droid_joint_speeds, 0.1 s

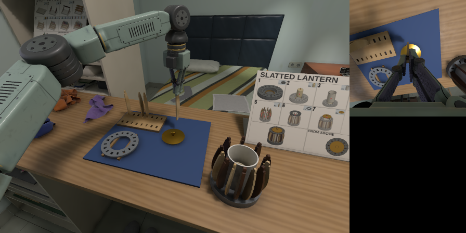R joints -12 111 91 61 71 100 -29, 814 -213 990, 0 1 -100, -36 -93 -1, 5. Torso joints 617. Base. Camera 232 -313 1265, 81 16 -57, 17 -98 -2

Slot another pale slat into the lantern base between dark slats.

[0.37, -0.01, -0.07, 0.10, -0.02, -0.01, 0.24, 1.00, 0.000, 0.000, 0.000, 0.00]
